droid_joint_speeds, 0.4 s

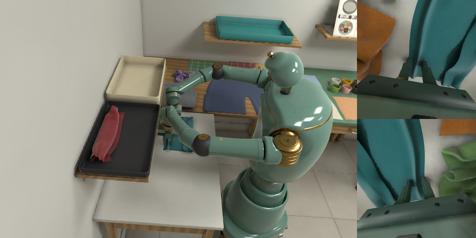R joints 98 15 -106 60 -110 87 -80, 619 -117 13, 1 0 -100, 99 17 1, 27. L joints 94 8 -97 60 115 -94 1, 596 46 13, 1 0 -100, -99 -17 -1, 28. Torso joints 248. Base. Camera 401 932 1028, 12 -73 -68, -98 -21 5

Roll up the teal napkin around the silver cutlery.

[0.01, 0.05, 0.00, 0.11, -0.02, -0.01, 0.07, 0.82, 0.00, 0.02, 0.00, 0.06, 0.02, -0.01, 0.04, 0.81, 0.000, 0.000, 0.000, 0.000]
